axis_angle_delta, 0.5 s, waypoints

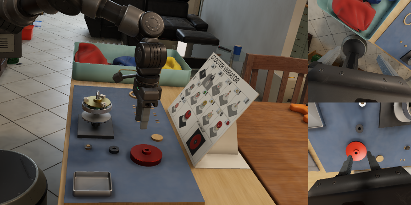R 344 -760 131, 0 1 -100, 25 97 1, 43. L 385 -28 325, 0 0 -100, 0 -100 0, 110. Base. Camera -190 -1580 623, 52 75 -40, 85 -52 13

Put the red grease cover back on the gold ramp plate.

right position: 1.9 -2.6 -5.5; rotation: -0.45 -0.09 0.89 1.4; gripper: 4.6
left position: 0.0 0.0 0.0; rotation: 0.01 1.00 0.03 0.1
base: 0.0 0.0 0.0
